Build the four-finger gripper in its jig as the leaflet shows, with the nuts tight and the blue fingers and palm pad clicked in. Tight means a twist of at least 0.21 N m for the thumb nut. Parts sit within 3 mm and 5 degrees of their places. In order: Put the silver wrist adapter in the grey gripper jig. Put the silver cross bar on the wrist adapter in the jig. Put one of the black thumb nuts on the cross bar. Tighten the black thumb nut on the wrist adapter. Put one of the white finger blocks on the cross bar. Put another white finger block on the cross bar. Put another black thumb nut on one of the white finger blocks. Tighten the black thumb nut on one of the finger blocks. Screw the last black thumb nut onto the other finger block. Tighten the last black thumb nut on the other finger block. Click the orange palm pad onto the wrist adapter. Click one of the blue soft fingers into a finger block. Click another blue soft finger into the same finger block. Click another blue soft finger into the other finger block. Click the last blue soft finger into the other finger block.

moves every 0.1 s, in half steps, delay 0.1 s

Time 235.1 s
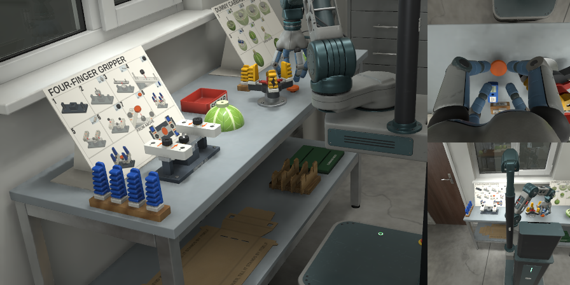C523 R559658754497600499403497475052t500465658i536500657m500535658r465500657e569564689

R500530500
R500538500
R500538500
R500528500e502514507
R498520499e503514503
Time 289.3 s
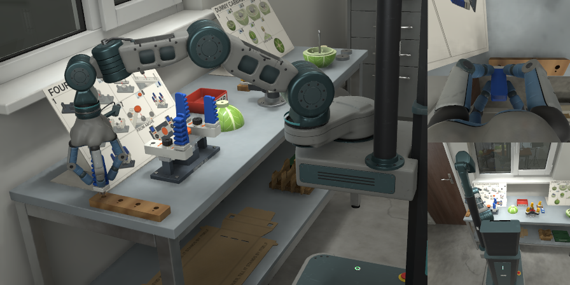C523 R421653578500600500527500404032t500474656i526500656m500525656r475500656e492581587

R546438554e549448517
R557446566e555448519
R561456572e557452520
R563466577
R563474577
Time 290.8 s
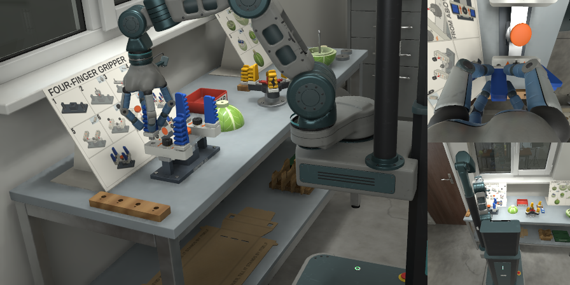C523 R450636613500600500526500403032t500474656i526500656m500525657r475500656e519558598

hold
R500504500499500502500
R500510500499498502500
R500512500
R500514500
R500516500
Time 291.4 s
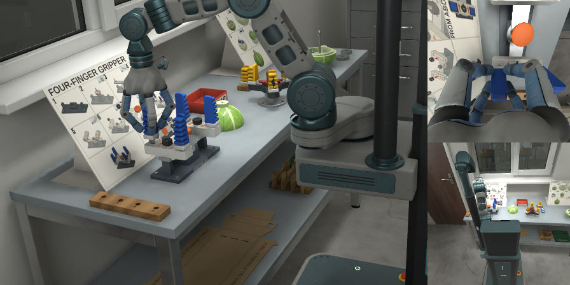C523 R450639613500600499527499404033t500474656i526500656m500526657r474500657e519558598

R500518500
R500518500
R500516500
R500516500
R500520500
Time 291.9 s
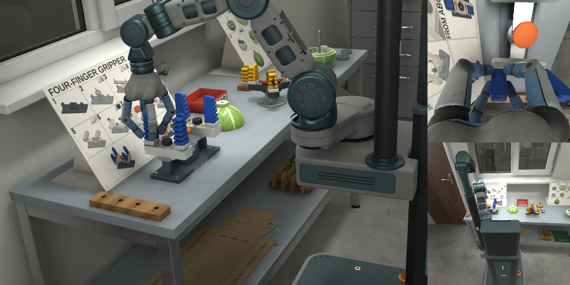C523 R450642613499600499527499404033t500474656i526500656m500526657r474500657e518559598

hold
R503514500
R504504498
R504492498
R501490498
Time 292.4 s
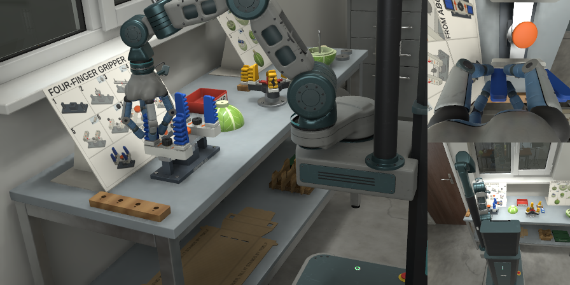C523 R450642613500600499527499404033t500474656i526500656m500526657r474500657e518559598

hold
hold
hold
R500498500t500514494i477500489m500477489r523500489e498506496
R500500500t500500499i499500500m500500501r499500500
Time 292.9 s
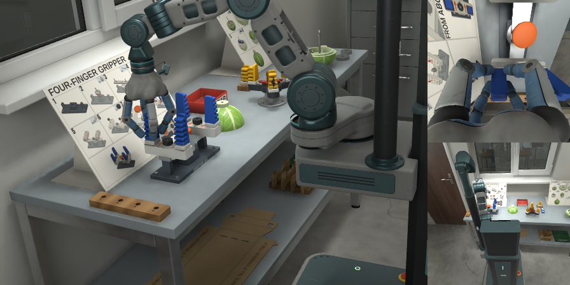C523 R450642613500600499527499404033t500474656i526500657m500526657r474500657e519559598

Rt500498500i502500500m500502500r498500500
Rt500496500i504500500m500504500r496500500
Rt500497500i504500499m500503499r497500499
hold
R500498500i503500500m500504500r497500500
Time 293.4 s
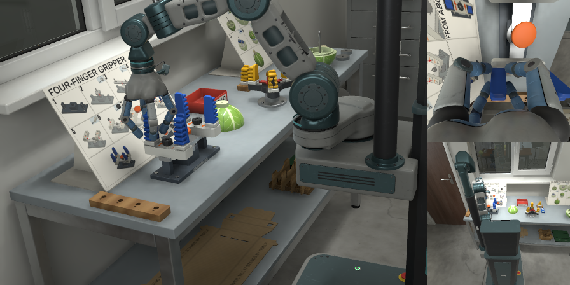C523 R450642613500600499527499404042t500469656i531500657m500530657r470500657e519559598

R500484500t500498501r497500501
R500464500t500498501i502500501r497500501
R502442501t500498501m500502500
R500424500
R500420500t500499500i501500500r499500500
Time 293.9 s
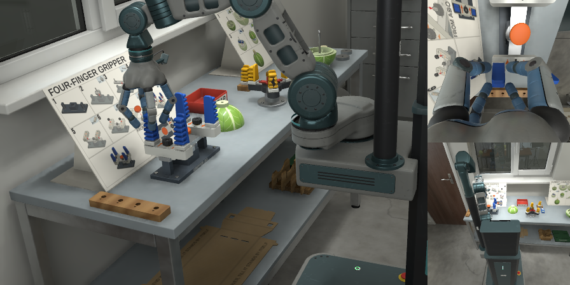C523 R450633613500600499527499404048t500467657i534500657m500534657r466500657e520558598

R500422500t500494500i506500500m500506500r494500500
R507436498t500484500i515500500m500515500r484500500
R515450492i514500500
R536462481
R556472469
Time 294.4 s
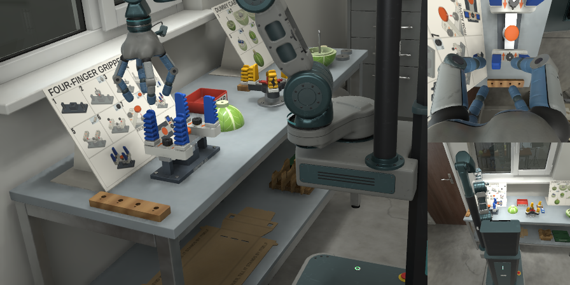C523 R453615611499600499527500404076t500452657i547500658m500547657r453500658e523556599

R570478460r499500500
R572482457e571490461
R564488463e564496460
R553494470501500498500e552494468
R536500481
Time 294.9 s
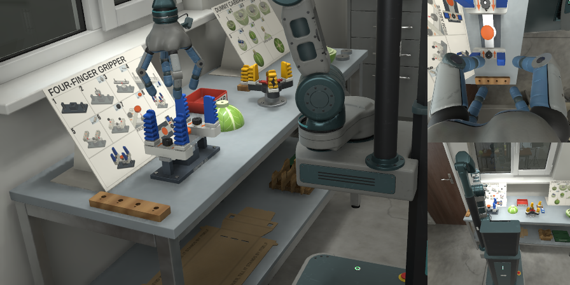C523 R470610601499600499527500404080t500450657i549500658m500549657r450500658e540552591

R522504487
R511504494
hold
hold
R500500500
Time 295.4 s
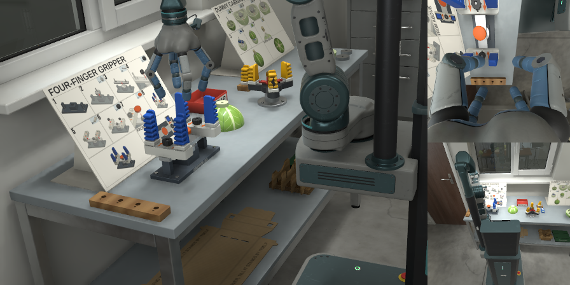C523 R474611599499600500527500404080t500450657i549500658m500549657r450500658e546551588

hold
hold
hold
hold
hold
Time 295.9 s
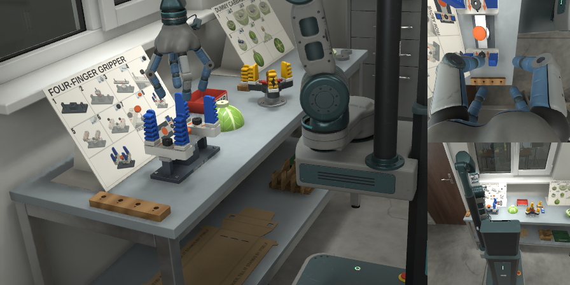C523 R474611599500600500527500404080t500450657i549500658m500549657r450500658e546551588

hold
hold
hold
hold
hold
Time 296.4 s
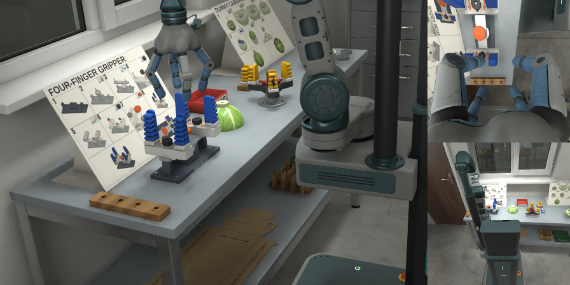C523 R474611599500600500527500404080t500450657i549500658m500549657r450500658e546551588

done
